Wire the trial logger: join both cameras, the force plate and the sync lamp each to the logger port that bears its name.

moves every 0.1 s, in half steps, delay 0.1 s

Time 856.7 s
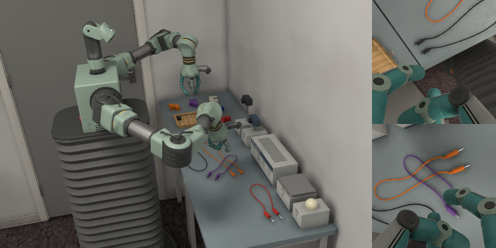C527 R525716616523588541456547423031t500528602i519511647m481511647e481666529 L493684692500600500520500402031t500471602i518489647m482489647e460636753

R437550488500498500500
R416572482
R404590480
R408594481
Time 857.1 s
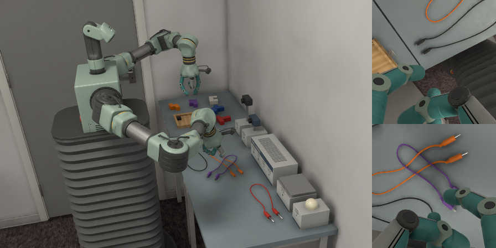C527 R514726614523588541457547423031t500528603i519511647m481511647e475671524 L493684692500600500520500402031t500471602i518489647m482489647e460636753

R430580486
R457562492
R479534497
hold
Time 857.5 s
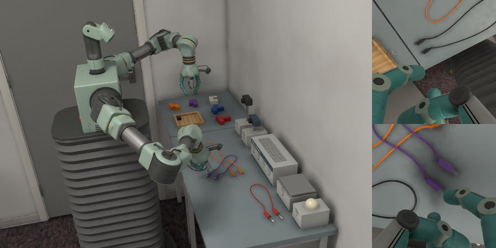C527 R504739612523588541457547423031t500528602i519511647m481511647e470676521 L493684692500600500520500402031t500471602i518489647m482489647e460636753

R496502501
hold
hold
R506508513
